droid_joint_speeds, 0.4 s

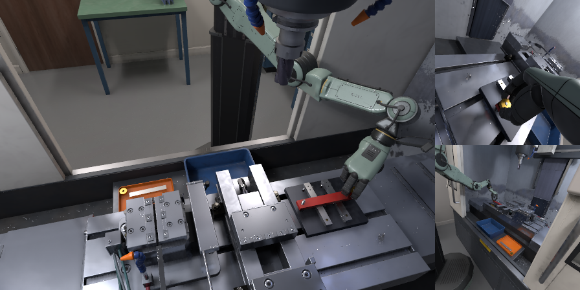R joints -65 61 41 -38 -100 84, 496 616 1019, 0 0 -100, 90 -43 0, 19, tips 19 37 148, 31 75 149, 8 75 150, -13 52 68. Torso joints 669. Base. Camera 1119 414 1730, -64 -26 -73, -39 92 2

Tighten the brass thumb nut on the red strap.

[-0.01, 0.09, -0.20, -0.01, -0.01, 0.22, 0.96, 0.000, 0.000, 0.000, 0.000, 0.000, 0.000, 0.000, 0.000, 0.000, 0.000, 0.000, 0.000, 0.000, 0.000, 0.000, 0.000]
